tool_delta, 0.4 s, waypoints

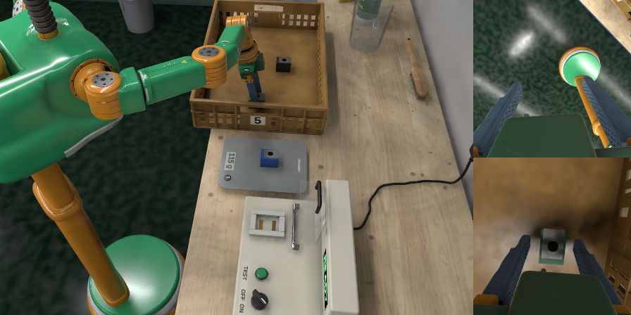R 42 827 904, 21 98 -4, -11 -1 -99, 56. L -321 581 1127, 0 100 0, 63 0 -78, 80. Camera 870, -2 77 64, 100 2 0

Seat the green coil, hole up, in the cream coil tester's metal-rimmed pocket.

R498500507500500500500 L500500500500500500500
